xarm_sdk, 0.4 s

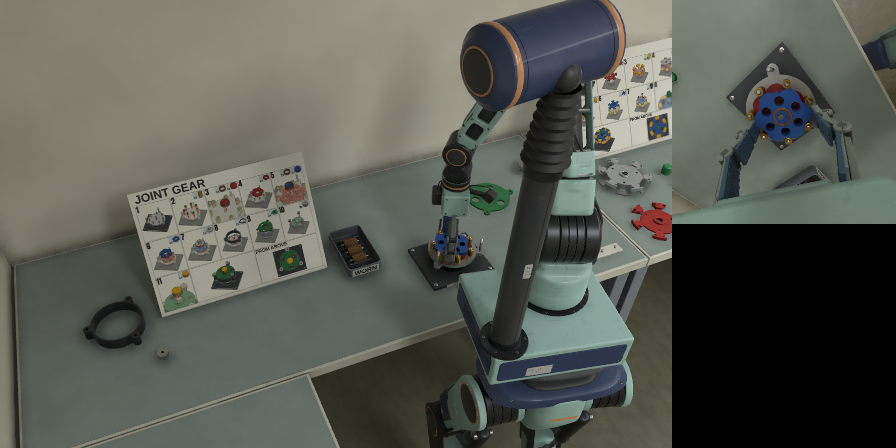R 345 101 76, 1 0 -100, -97 23 -1, 88. Base. Camera -797 543 1224, 73 -10 -67, -16 -99 -2
arm.set_servo_cartesian([345.0, 100.5, 75.7, -179.6, 0.0, -103.5])
arm.set_gripper_position(540)
base.move(0.0, 0.0, 0.0)

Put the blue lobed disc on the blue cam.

arm.set_servo_cartesian([345.0, 100.5, 74.7, -179.5, 0.0, -103.5])
arm.set_gripper_position(605)
base.move(-0.1, -0.1, 0.0)
